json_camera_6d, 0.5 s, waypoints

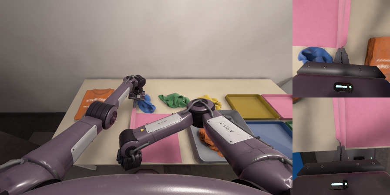R -99 314 579, -20 41 89, 98 16 14, 2. L -86 62 789, -20 80 56, -98 -15 -13, 2. Base. Head 0 50. Camera 763, 0 -64 -77
{"right": {"position": [-0.099, 0.314, 0.579], "rotation": [0.085, -0.898, 0.431, 0.976, 0.162, 0.145], "gripper": 0.002}, "left": {"position": [-0.086, 0.062, 0.789], "rotation": [0.021, 0.575, -0.818, -0.979, -0.153, -0.133], "gripper": 0.002}, "base": [0.000, 0.000, 0.000], "head": [0.001, 0.874]}

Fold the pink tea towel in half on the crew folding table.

{"right": {"position": [-0.095, 0.314, 0.579], "rotation": [0.087, -0.898, 0.432, 0.976, 0.165, 0.146], "gripper": 0.000}, "left": {"position": [-0.081, 0.062, 0.789], "rotation": [0.021, 0.576, -0.817, -0.979, -0.155, -0.135], "gripper": 0.000}, "base": [0.000, -0.012, 0.000], "head": [0.000, 0.874]}
